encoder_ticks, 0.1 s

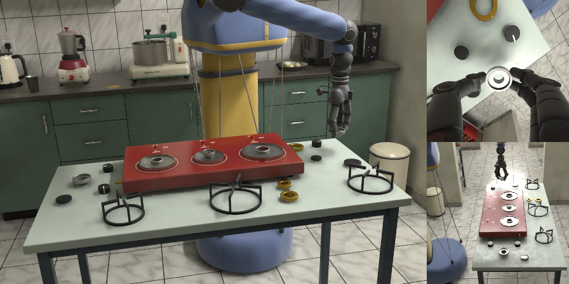R joints 86 14 -109 95 -70 -7 49, 705 57 93, 0 0 -100, -53 85 0, 45, tips 0 -34 176, 15 33 178, -15 34 178. Torso joints 873. Base. Camera 1953 -950 632, -87 35 -34, 39 92 -5
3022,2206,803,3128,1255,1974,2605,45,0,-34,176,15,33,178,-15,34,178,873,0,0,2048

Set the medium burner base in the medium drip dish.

3053,2224,819,3163,1230,1997,2621,30,0,-25,174,15,26,176,-15,27,176,874,0,0,2048
